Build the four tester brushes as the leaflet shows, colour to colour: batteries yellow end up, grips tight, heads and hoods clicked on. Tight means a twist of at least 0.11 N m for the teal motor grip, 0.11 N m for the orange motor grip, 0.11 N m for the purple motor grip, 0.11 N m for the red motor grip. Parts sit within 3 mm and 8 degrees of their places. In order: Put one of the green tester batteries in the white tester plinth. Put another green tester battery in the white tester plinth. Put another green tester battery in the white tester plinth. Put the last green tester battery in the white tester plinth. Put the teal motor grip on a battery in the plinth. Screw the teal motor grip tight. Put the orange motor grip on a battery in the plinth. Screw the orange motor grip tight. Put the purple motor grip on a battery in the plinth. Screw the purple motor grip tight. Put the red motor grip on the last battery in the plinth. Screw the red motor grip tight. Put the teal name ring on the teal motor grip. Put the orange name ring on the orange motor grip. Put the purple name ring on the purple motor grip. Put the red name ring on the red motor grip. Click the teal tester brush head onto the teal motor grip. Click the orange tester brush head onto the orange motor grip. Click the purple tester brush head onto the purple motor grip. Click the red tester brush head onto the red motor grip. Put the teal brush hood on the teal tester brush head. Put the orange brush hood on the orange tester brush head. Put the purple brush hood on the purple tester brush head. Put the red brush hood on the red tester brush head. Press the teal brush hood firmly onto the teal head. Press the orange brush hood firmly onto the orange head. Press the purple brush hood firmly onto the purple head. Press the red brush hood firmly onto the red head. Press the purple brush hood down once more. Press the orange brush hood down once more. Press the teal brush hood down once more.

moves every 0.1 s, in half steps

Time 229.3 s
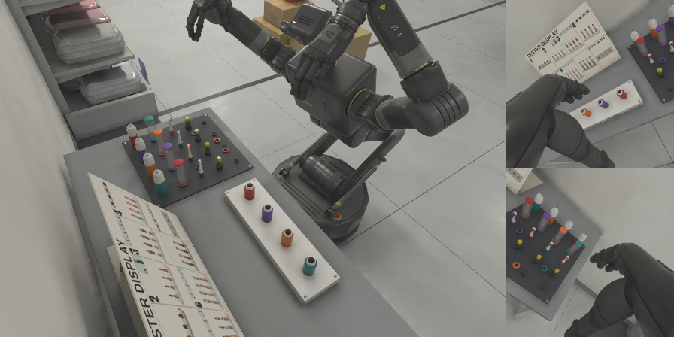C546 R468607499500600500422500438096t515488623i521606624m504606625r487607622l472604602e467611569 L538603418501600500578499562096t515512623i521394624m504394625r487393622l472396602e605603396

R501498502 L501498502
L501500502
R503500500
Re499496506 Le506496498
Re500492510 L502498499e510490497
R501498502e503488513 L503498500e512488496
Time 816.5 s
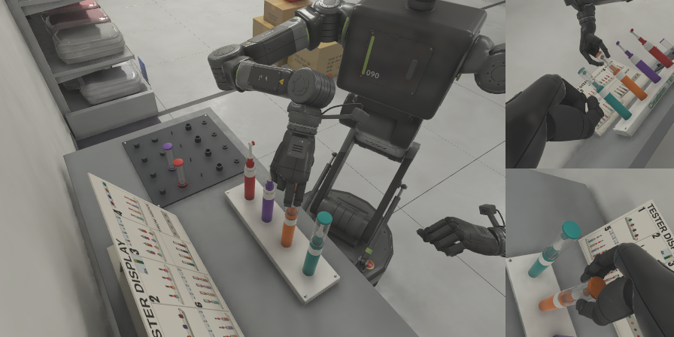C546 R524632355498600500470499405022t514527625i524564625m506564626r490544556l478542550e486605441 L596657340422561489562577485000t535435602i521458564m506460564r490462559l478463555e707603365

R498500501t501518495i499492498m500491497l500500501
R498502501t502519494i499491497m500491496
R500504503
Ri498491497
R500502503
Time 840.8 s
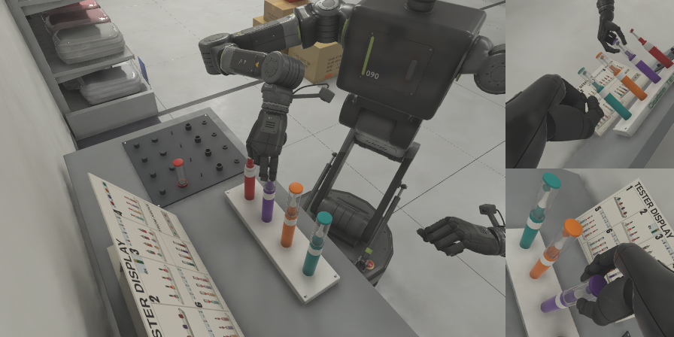C546 R512634374499600498470498405021t514528624i524564625m507565625r490543556l478542551e477607463 L596657340421561489562577484000t535435602i521458564m506460564r490462559l478463555e707603365

R500498503
R500496503
R500494503
hold
R500494503
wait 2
Rt501509498i499495499m500496498
Rt500499500i500499500m500499500
Ri500501500m500501500
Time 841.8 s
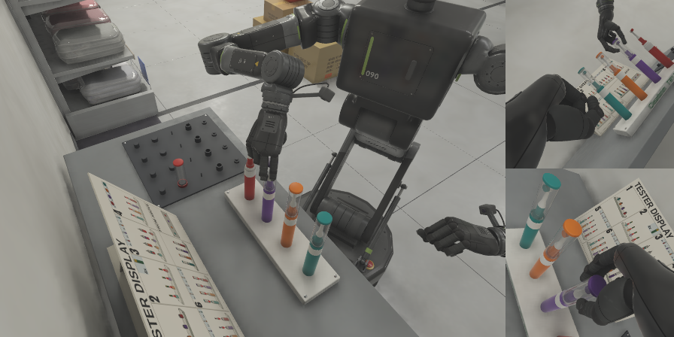C546 R512633375499600498470498405023t515527625i525565626m507566626r490543556l478542551e477607463 L596657340422561489562577485000t535435602i521458564m506460564r490462559l478463555e707603365

Rt500499500i500501500m500502500
Rt500499500i500502500m500502500
Rt500498500i500502500m500502500
Rt500493499i499508499m500507499r500500503l500498502
Rt500494500r500499504l501498503
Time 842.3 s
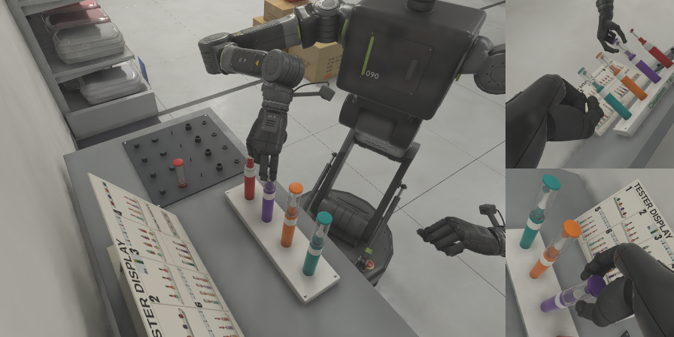C546 R512633375499600498470498405031t514523624i525569626m507570626r490542557l478541552e477606463 L596657340421561489562577484000t535435602i521458564m506460564r490462559l478463555e707603365

Rr500498507l501498505
R498498501i500501500l500500504
Rr500500503l500500502
Rr500500502l500500502
Rr500500502
Rl500500502
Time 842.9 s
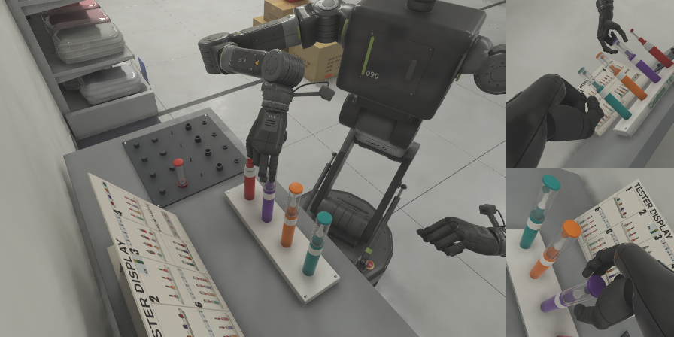C546 R512633375499600498470498405040t514519625i524574625m507575625r490541565l478539558e477606463 L596657340421561489562577485000t535435602i521458564m506460564r490462559l478463555e707603365

Rr500500502
R500494500
R500486500l501500501
R498476501
R500466503
R500454503
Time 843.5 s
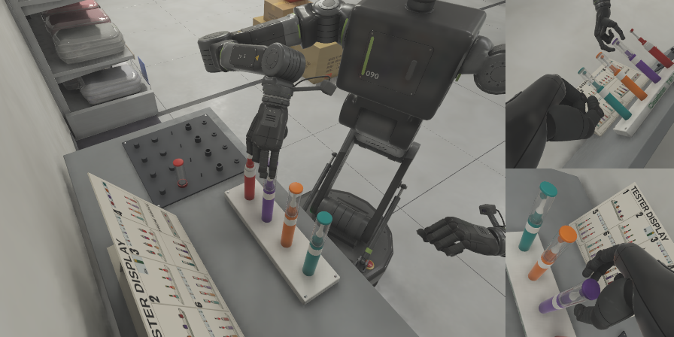C546 R512628374499600498470498405040t514519625i524574625m507575625r490541566l479539560e477604462 L596657340421561489562577485000t535435602i521458564m506460564r490462559l478463555e707603365

R500444503
R487450516
R466468538502500499500
R446486560
R434496574e484490598
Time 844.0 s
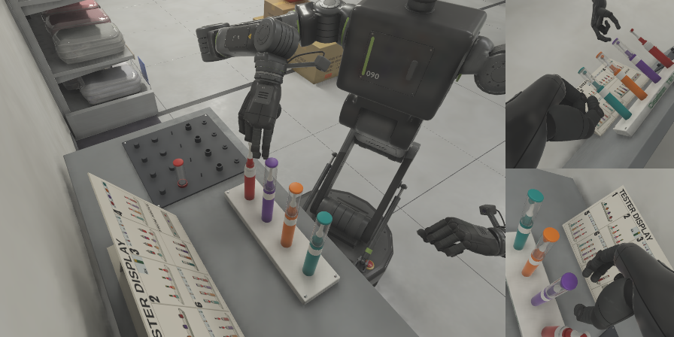C546 R506619381500600498470498405040t514519625i524574625m507575625r490541566l479539560e475600469 L596657340421561489562577485000t535435602i521458564m506460564r490462559l478463555e707603365

R432498581502500499500
R430496582
R429504574
R421518562503500500500
R413532548
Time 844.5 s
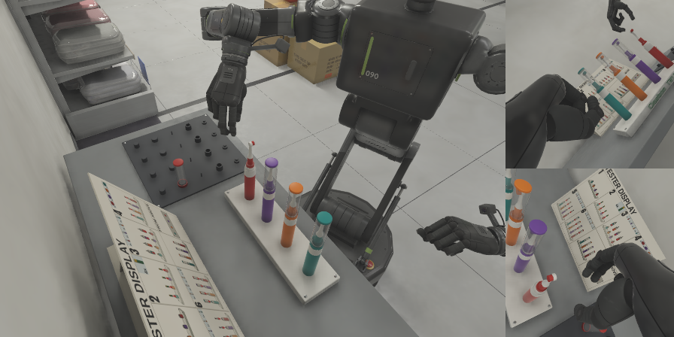C546 R487620400500600499470499405040t514519625i524574625m507575625r490541566l479539560e474598496 L596657340421561489562577484000t535435602i521458564m506460564r490462559l478463555e707603365

R410542529
R407550519
R406550515
R409550515
R413550514e506502513
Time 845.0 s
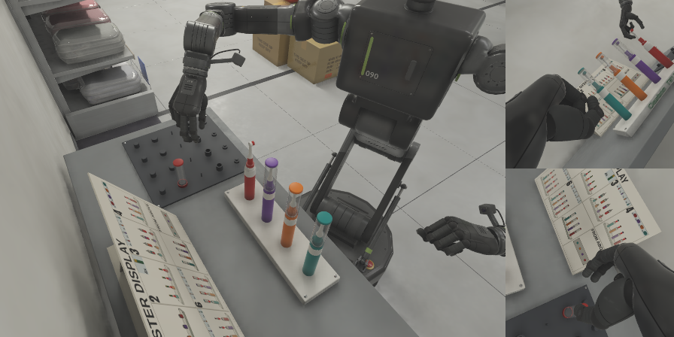C546 R463633406500600500470500405040t514519625i524574625m507575625r490541566l479539560e477599506 L596657340422561489562577484000t535435602i521458564m506460564r490462559l478463555e707603365

R426552511
R439556508
R458562506
R475558505
R487550503
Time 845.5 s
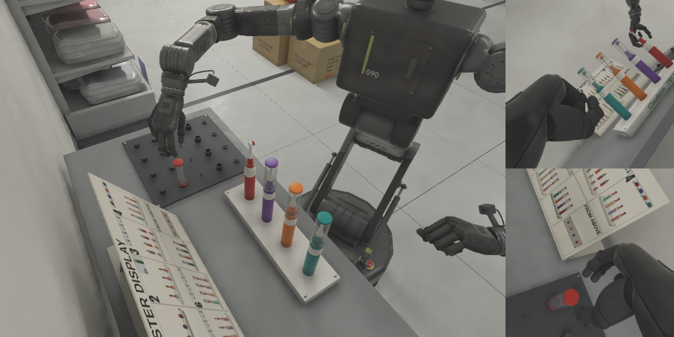C546 R449648408500600500470500405040t514519625i524574625m507575625r490541566l479539560e477602507 L596657340422561489562577484000t535435602i521458564m506460564r490462559l478463555e707603365

R494540502
R498532501
R502522499
R500512497
R499504498
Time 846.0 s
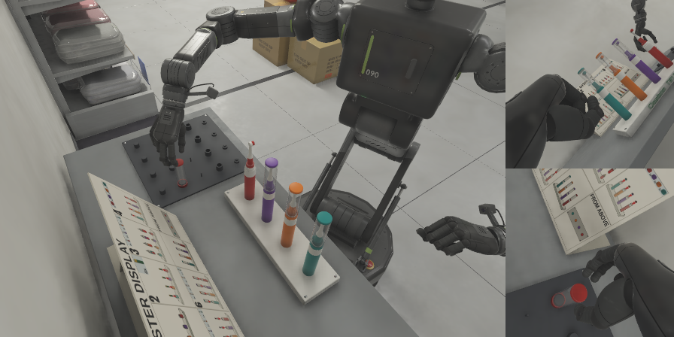C546 R448656408500600500470500405040t514519625i524574625m507575625r490541566l479539560e478604507 L596657340422561489562577484000t535435602i521458564m506460564r490462559l478463555e707603365

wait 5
R502498499
hold
hold
hold
R502504499
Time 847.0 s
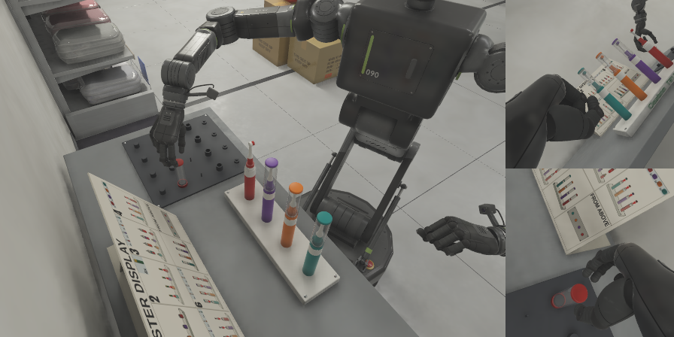C546 R448656408500600500470500405040t514519625i524574625m507575625r490541566l479539560e478604506 L596657340422561489562577484000t535435602i521458564m506460564r490462559l478463555e707603365

R502512499
R503518500
R501520502
R500524500
R500528500
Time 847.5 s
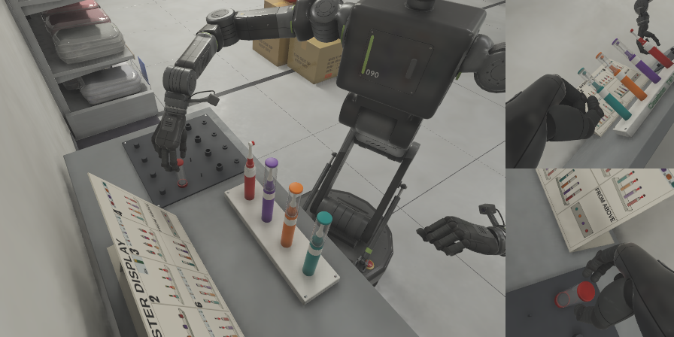C546 R449661408500600500470500405040t514519625i524574625m507575625r490541566l479539560e478606506 L596657340422561489562577484000t535435602i521458564m506460564r490462559l478463555e707603365

R502528499
R503526500
R503522500
R500518500
R497514500
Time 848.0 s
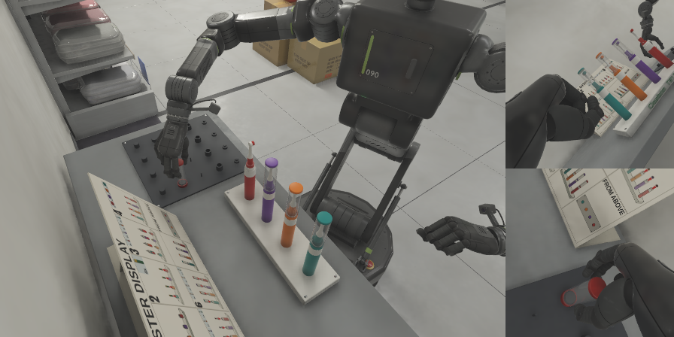C546 R449668408500600500470500405040t514519625i524574625m507575625r490541566l479539560e478608505 L596657340422561489562577484000t535435602i521458564m506460564r490462559l478463555e707603365

R497510500
hold
hold
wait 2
R497498500t501503500i500498500m499497500
Rt501506500i500495500m499495500
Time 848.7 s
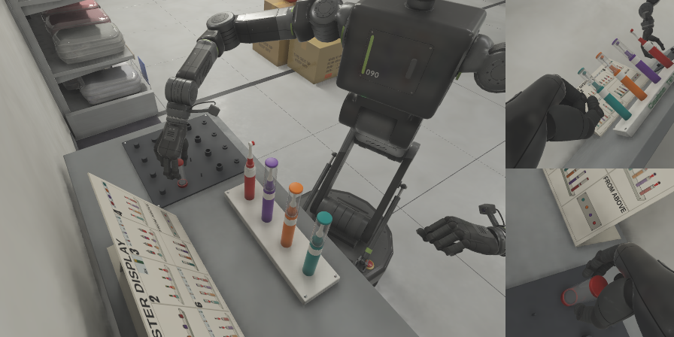C546 R448669408500600500470500405037t515521625i524573625m506573625r490541566l479539560e478609505 L596657340422561489562577484000t535435602i521458564m506460564r490462559l478463555e707603365

Rm500495500
Rt500505500i500495500m500495500
Rt500505500i500495500m500495500
Ri500495500m500495500
Rt499500500i500495500m500495500
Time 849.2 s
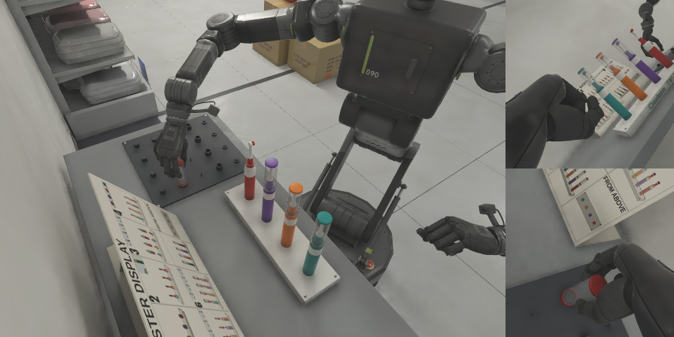C546 R448669408500600500470500405025t515526625i524566626m506566626r490541566l479539560e478609505 L596657340422561489562577484000t535435602i521458564m506460564r490462559l478463555e707603365

Rt500505498i499499499m500499499r500500499
Rt501513497i499497499m500497498r500500497l500500498
Rt502520494i499495498m500495497
Ri499492498m500492497r500500497l500500497
Rt501516495i499491497r500500497
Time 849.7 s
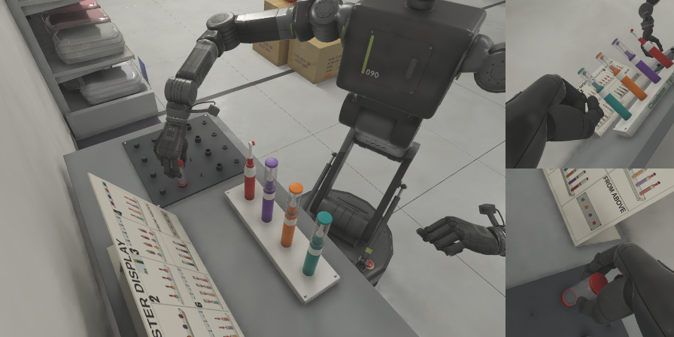C546 R448669408500600500470500405022t516529624i524566625m506566625r490541563l479539557e478609505 L596657340422561489562577484000t535435602i521458564m506460564r490462559l478463555e707603365

Rt501515496m500491497r500500497l501500498
Rr500500497l501501498
Rr500501497l500501498
hold
R500494500i498492498m499492497r500501497l500500498
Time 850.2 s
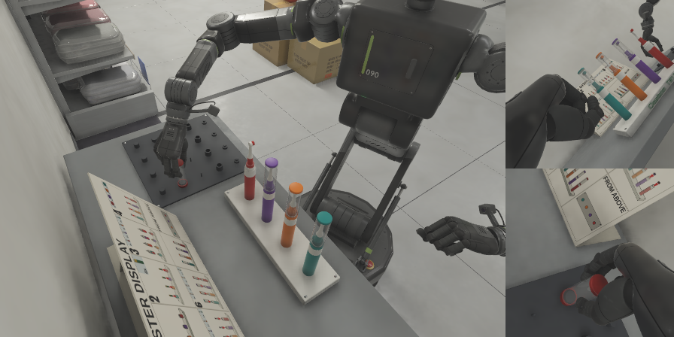C546 R449669408500600500470500405022t515529624i524565625m507566625r490541559l479540554e478609505 L596657340422561489562577484000t535435602i521458564m506460564r490462559l478463555e707603365

R500492500
R501488502r500501498l500501498
R501486502
R500482500
R500482500
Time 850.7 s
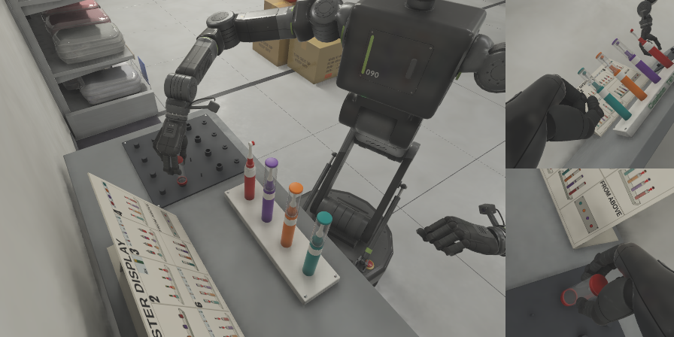C546 R449665408500600500470500405022t515529624i524565625m506566625r490542557l478541552e478608506 L596657340422561489562577484000t535435602i521458564m506460564r490462559l478463555e707603365

R500484500
R500486500
R500486500
R498488501
hold
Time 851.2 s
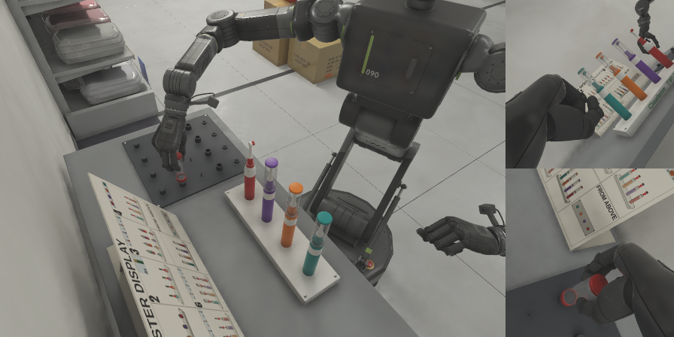C546 R448662408500600500470500405022t515529624i524565625m506566625r490542557l478541552e478607506 L596657340422561489562577484000t535435602i521458564m506460564r490462559l478463555e707603365

hold
hold
R500488500
R499478498
R499466498
R502460499e497482503
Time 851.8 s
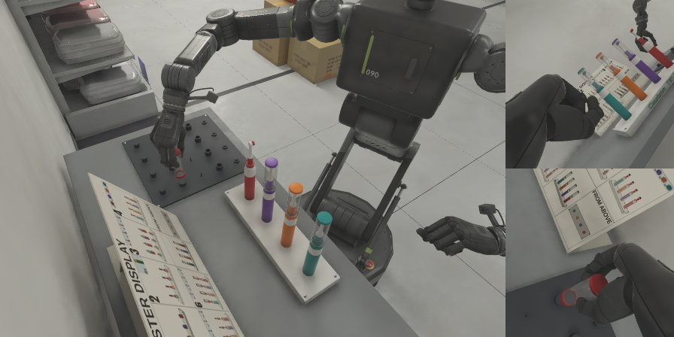C546 R448657408500600500470500405022t515529624i524565625m506566625r490542557l478541552e478606506 L596657340422561489562577484000t535435602i521458564m506460564r490462559l478463555e707603365

R503448500
R501440502
R501428502
R506420501
R517410499
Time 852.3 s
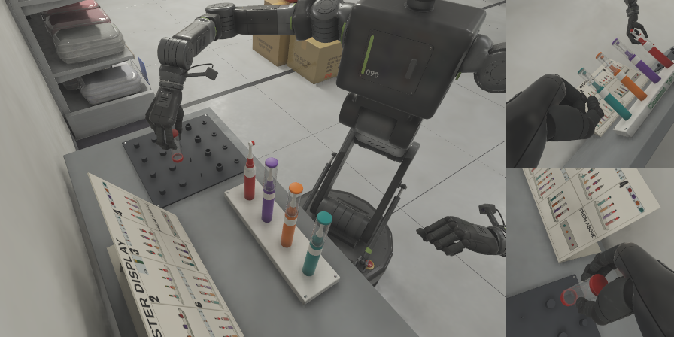C546 R449640408500600500470500405022t515529624i524565625m506566625r490542557l478541552e477601507 L596657340422561489562577484000t535435602i521458564m506460564r490462559l478463555e707603365

R534408498
R553412495497500500500
R567420494
R575424493
R576426492
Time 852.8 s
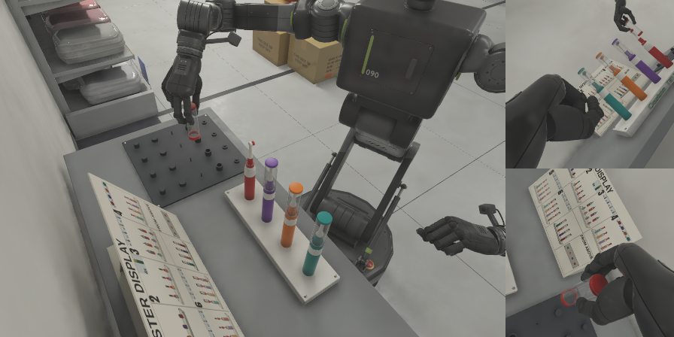C546 R465618407500600498469498405022t515529624i524565625m506565625r490542557l478541552e476596506 L596657340422561489562577484000t535435602i521458564m506460564r490462559l478463555e707603365

R578430488498500501500
R582436480t500516495r500501499l500500499e489482465
R584452473
R584470467
R579488464
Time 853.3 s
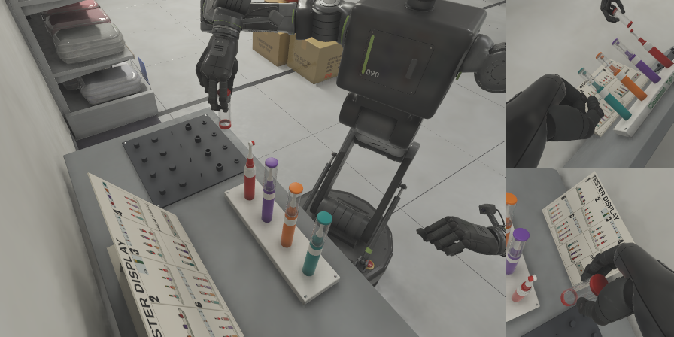C546 R487605401499600497469497405022t515529624i524565625m506566625r490543556l478541551e474593495 L596657340422561489562577484000t535435602i521458564m506460564r490462559l478463555e707603365

R572496465
R561500471499498498500
R551502477
R536512484
R521520491
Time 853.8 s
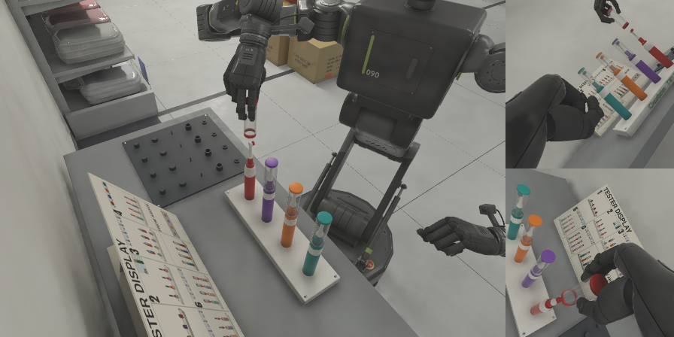C546 R500607394499600497470497405022t515529624i524565625m506566625r490543556l478541551e473593482 L596657340422561489562577484000t535435602i521458564m506460564r490462559l478463555e707603365

R507522496
R502518499
hold
hold
hold
R498504501
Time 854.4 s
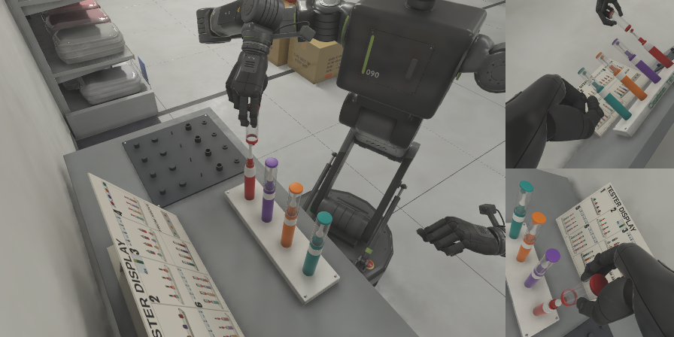C546 R501610394499600497470497405022t515529624i524565625m506566625r490543556l478541551e473595482 L596657340422561489562577484000t535435602i521458564m506460564r490462559l478463555e707603365

R497508503
R497512503
R497512503
R497516503
R497520503
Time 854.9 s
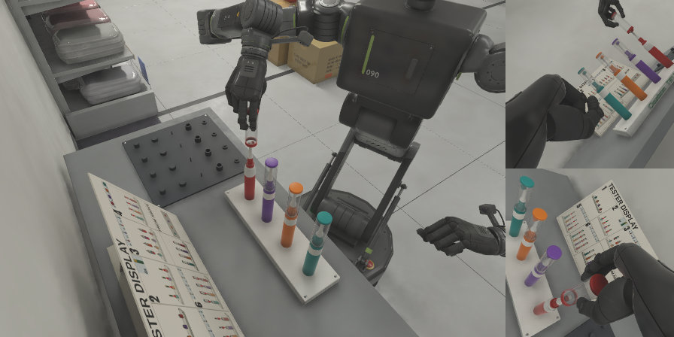C546 R501614394500600497470497405022t515529624i524565625m506566625r490543556l478541551e473597484 L596657340422561489562577484000t535435602i521458564m506460564r490462559l478463555e707603365

R498522501
R500522500
R500524500
R500524500
R498524501
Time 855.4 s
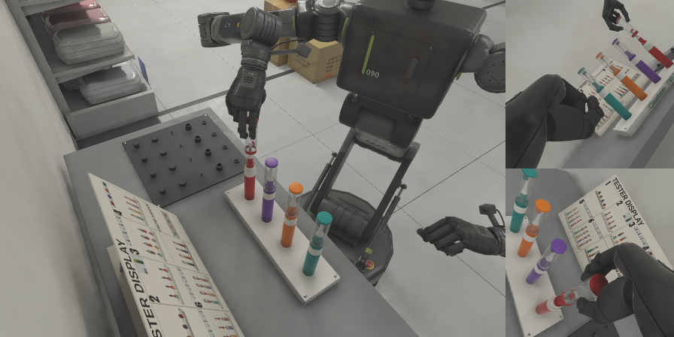C546 R500620394499600497470497405022t515529624i524565625m506566625r490543556l478541551e474599485 L596657340422561489562577484000t535435602i521458564m506460564r490462559l478463555e707603365

R498522501
R498522501
R498522501
R498522501
R498520501e499500506
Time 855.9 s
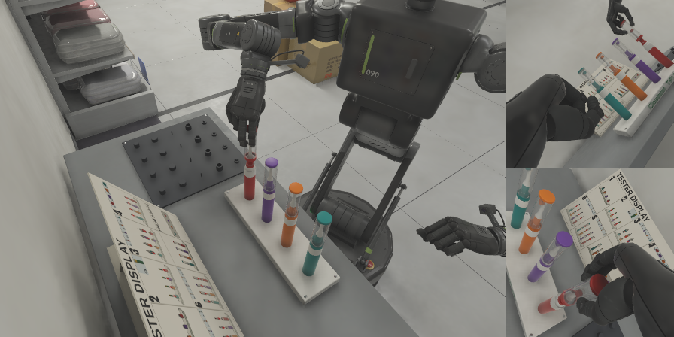C546 R500626394500600497470497405022t515529624i524565625m506566625r490543556l478541551e474602487 L596657340422561489562577484000t535435602i521458564m506460564r490462559l478463555e707603365

R497516500
R499508498
R499504498
R500506500
hold
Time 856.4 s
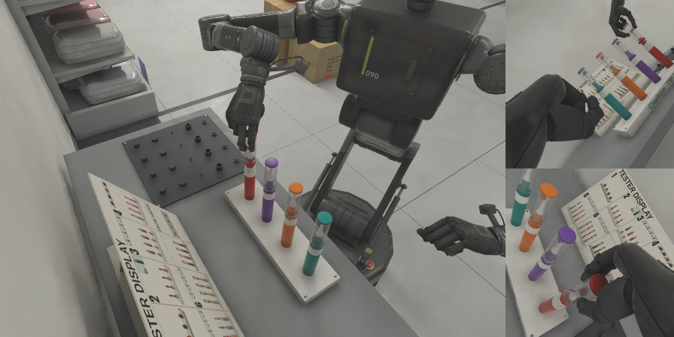C546 R500629394499600497470497405022t515529624i524565625m506566625r490543556l478541551e474602488 L596657340422561489562577484000t535435602i521458564m506460564r490462559l478463555e707603365

hold
hold
R498500501
R498504501
R498506501
R498506501
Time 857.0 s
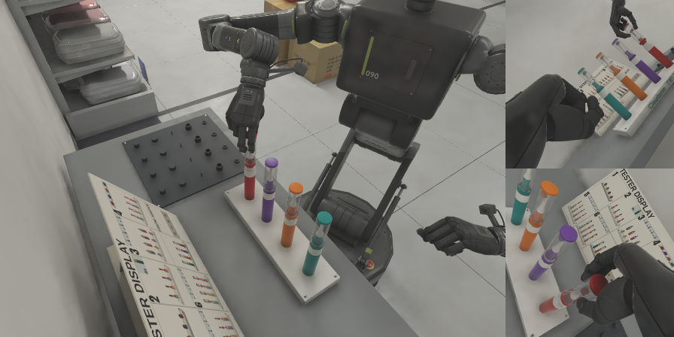C546 R500630394500600497470497405022t515529624i524565625m506566625r490543556l478541551e474603488 L596657340422561489562577484000t535435602i521458564m506460564r490462559l478463555e707603365

R498506501
R498506501
R499504498
R499504498
hold
